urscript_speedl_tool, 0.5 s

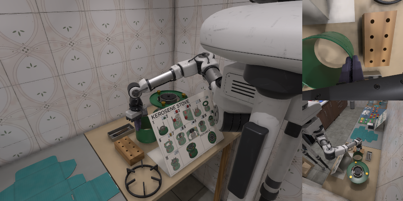R -97 551 756, -1 100 0, -69 -1 -73, 3. Base. Camera 671, -2 45 89, 100 5 0

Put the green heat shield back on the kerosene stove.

speedl(in_tool([0.002, 0.000, -0.164, 0.00, 0.00, 0.00]), a=5)
rq_move(255)
set_base([0.000, 0.000, 0.000])
